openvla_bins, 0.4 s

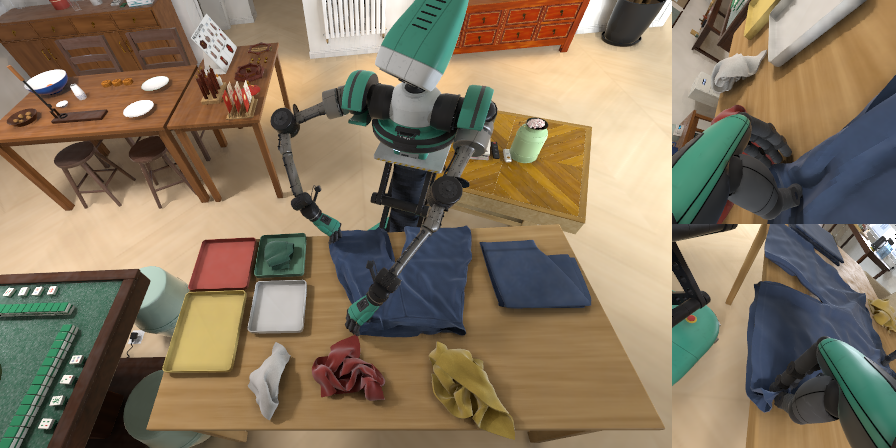R -9 50 1343, 10 61 78, 92 25 -31, 0, tips 12 43 124, 23 51 126, 8 55 128, -12 47 122, -27 49 109. L 86 338 1115, 16 73 67, 93 -33 14, 34, tips 15 -22 124, 21 -71 125, 4 -71 125, -12 -71 122, -28 -74 109. Base. Camera 1108, -9 -61 -79

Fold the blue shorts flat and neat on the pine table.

128 128 128 128 128 128 0 128 128 128 128 128 128 128 128 128 128 128 128 128 128 128 128 128 128 128 128 128 68 128 124 128 128 132 128 128 132 128 128 133 128 128 132 128 128 128 128
